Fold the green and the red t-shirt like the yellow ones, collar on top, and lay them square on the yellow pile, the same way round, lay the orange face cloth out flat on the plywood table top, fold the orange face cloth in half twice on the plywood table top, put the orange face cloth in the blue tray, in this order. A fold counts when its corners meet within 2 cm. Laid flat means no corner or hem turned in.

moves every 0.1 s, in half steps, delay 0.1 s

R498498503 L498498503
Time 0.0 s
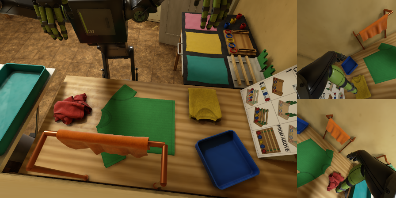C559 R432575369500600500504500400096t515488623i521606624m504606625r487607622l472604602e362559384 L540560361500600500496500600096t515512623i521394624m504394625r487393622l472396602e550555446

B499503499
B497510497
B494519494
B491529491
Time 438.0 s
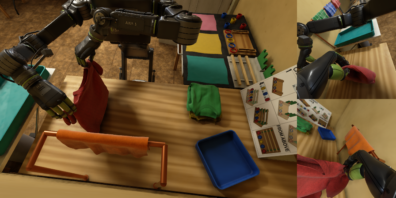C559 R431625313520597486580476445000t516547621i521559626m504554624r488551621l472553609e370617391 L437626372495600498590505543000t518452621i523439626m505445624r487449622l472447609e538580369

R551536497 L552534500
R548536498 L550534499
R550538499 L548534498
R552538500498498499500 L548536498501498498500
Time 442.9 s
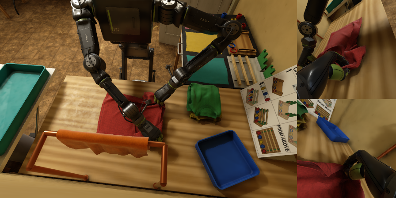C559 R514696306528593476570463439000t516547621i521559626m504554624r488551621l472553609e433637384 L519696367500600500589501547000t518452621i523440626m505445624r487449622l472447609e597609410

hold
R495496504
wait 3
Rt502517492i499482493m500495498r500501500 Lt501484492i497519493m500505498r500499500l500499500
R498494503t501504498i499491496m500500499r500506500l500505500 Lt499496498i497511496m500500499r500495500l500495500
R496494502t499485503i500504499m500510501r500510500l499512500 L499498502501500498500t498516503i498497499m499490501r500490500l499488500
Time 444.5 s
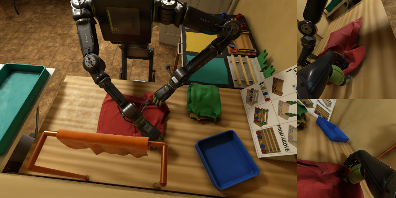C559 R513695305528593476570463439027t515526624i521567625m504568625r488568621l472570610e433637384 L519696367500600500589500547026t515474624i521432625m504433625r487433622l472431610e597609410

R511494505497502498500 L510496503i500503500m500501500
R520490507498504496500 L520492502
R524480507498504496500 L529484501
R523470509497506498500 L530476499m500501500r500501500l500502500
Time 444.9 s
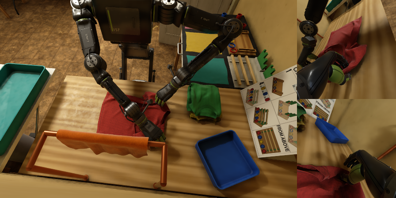C559 R517693306530592474568460438027t515526624i521567625m504568625r488568621l472570610e435636384 L524695367500600500588500547019t516468623i521435625m504433625r487437622l472435610e599607414

R511462508498506499500 L519464501t500501501r500502500
R501456506500504500500 L506456502500502500500t499506501i500498500m500499500r500495500l500495500
R497454505500504500500 L502452501
R500456507 L499452502500500500500
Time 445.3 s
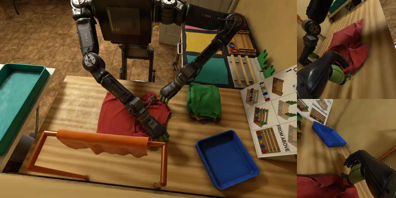C559 R519685306529592472565460436026t515526624i521567625m504568625r488568621l472570610e432635383 L527686366500600500589500546024t515472624i521434625m504433625r487434622l472432610e601605420

R500458507502502501500 L499452502
R501460508503500502500 L499458504
R499468504502500504500 L500466503
R498480503e500482493 L499478502
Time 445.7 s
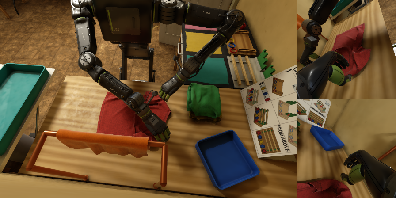C559 R520678307527593473565462434026t515526624i521567625m504568625r488568621l472570610e430632381 L528678367500600500589500546026t515474624i521433625m504433625r487432622l472430610e602604424

R499488504
hold
hold
L498498503
R489494502500502500500t500499500i500501500m500501500r500501500l500501500
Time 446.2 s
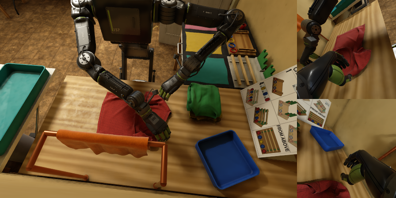C559 R520676307526593473565462434026t515526624i521567625m504568625r488568621l472570610e429630380 L528677366500600500589500546026t515474624i521433625m504433625r487432622l472430610e602604424

R473488500503506502500
R451484499505510503500t500498500i500503500m500502500r500502500l500503500
R431478500507514505500i500502500r500502500
R418476501508518506500t500497500i500503500m500503500r500503500l500503500e438480487
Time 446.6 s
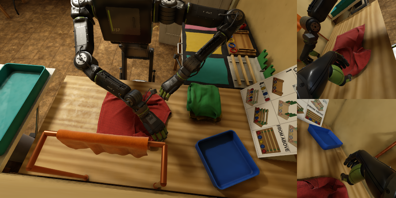C559 R512674307523594474562465430029t515525624i521569625m504569625r488569621l472571610e421630379 L528677367500600500589500546026t515474624i521433625m504433625r487432622l472430610e602604424

R417478499510520507500
R418482501510520507500i500502500m500502500r500502500l500502500
R417486502510520507500t500499500
R414488503510522507500m500501500
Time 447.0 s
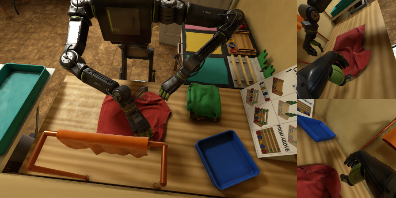C559 R494670307515596478552473419034t515522624i521571625m504572625r487572621l472574610e407627378 L527677367500600500589500546026t515474624i521433625m504433625r487432622l472430610e602605424

R412494503510522507500e448488504
R412498503511520505500e449486506
R412500503509520504500
R412500503509522504500
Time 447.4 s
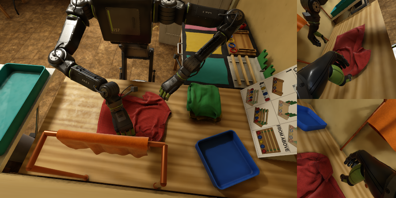C559 R475670307508598483539481410035t515522624i521572625m504572625r487572621l472574610e395625380 L527676367500600500589500546026t515474624i521433625m504433625r487432622l472430610e602605424

R414506503509522504500
R414510503509522504500
R416516504510522503500e460496515
R416520504510522503500
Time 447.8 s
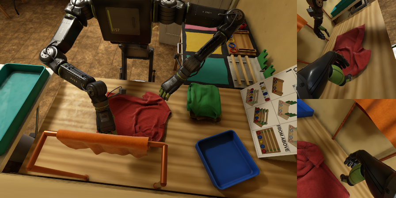C559 R456672308503599489524489404035t515522624i521572625m504572625r487572621l472574610e385625384 L527677367500600500589500546026t515474624i521433625m504433625r487432622l472430610e602605424

R416522504509524501500
R426522504507522500500
R443518504506516502500
R463510503503510502500
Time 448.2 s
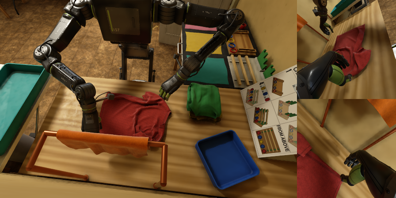C559 R439677309501600495508495400035t515522624i521572625m504572625r487572621l472574610e378626388 L527677367500600500589500546026t515474624i521433625m504433625r487432622l472430610e602604424

R483504503502504501500
R496500502
hold
hold
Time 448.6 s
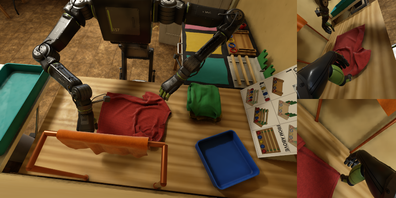C559 R436678309500600496505496400035t515522624i521572625m504572625r487572621l472574610e378626388 L527677367500600500589500546026t515474624i521433625m504433625r487432622l472430610e602604424

hold
hold
R500498500
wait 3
L496498485500502500500t500501500i500498500m500499500r500499500l500499500
